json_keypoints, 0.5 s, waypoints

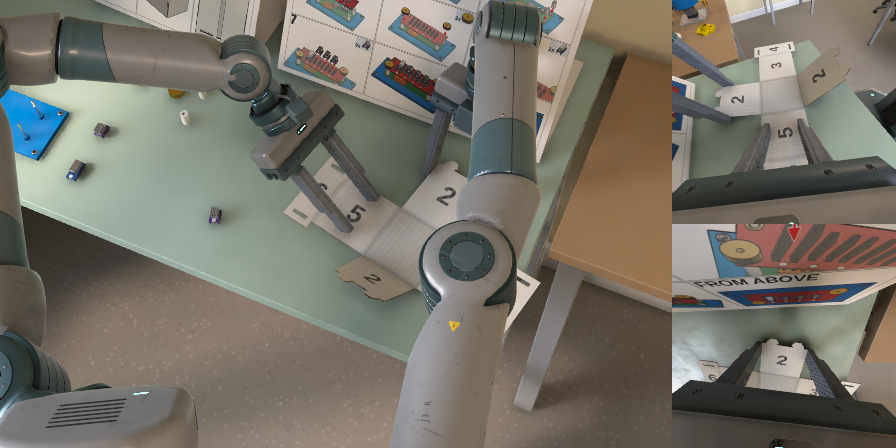R 684 83 15, -34 -1 -94, 2 -100 0, 80. L 563 170 19, 1 -67 -74, -100 0 0, 50. Base. Camera 53 -283 1284, 33 32 -89, 62 -79 -5
{"right": {"points": [724.4, 83.6, 128.4, 683.3, 132.9, 15.3, 685.1, 32.9, 15.3]}, "left": {"points": [562.0, 250.0, 107.8, 527.9, 169.4, 18.6, 597.5, 169.7, 18.8]}, "base": [0.0, 0.0, 0.000]}

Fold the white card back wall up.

{"right": {"points": [719.1, 84.1, 133.0, 682.7, 132.7, 18.5, 684.5, 34.4, 18.4]}, "left": {"points": [561.5, 250.2, 105.1, 526.9, 170.2, 15.6, 596.5, 170.3, 15.7]}}
